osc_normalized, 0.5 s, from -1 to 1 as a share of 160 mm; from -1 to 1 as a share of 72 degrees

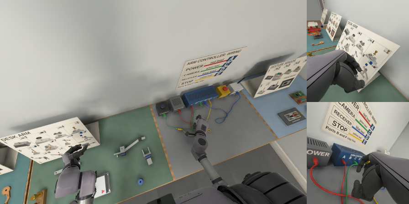R 307 -395 874, 41 -21 -89, 57 -70 43, 12, tips 16 28 108, 23 65 109, 5 44 74, -11 40 66, -27 37 59. L 358 372 1004, 55 -30 -78, -31 -94 14, 24, tips 15 -27 124, 22 -66 125, 5 -67 125, -11 -40 66, -27 -38 60. Base. Head -18 65. Camera 218 -19 1656, 40 -13 -91, -31 -95 0

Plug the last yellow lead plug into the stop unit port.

[-0.150, 0.456, -0.041, -0.003, 0.169, 0.324, 0.75, 0.000, 0.000, 0.000, 0.000, 0.000, 0.000, 0.000, 0.000, 0.000, 0.000, 0.000, 0.000, 0.000, 0.000, 0.000, 0.000, 0.000, 0.000, 0.000, 0.000, 0.000, 0.49, 0.000, 0.000, 0.000, 0.000, 0.000, 0.000, 0.000, 0.000, 0.000, 0.000, 0.000, 0.000, 0.000, 0.000, 0.000, 0.000, 0.000, 0.000, 0.000, 0.000]
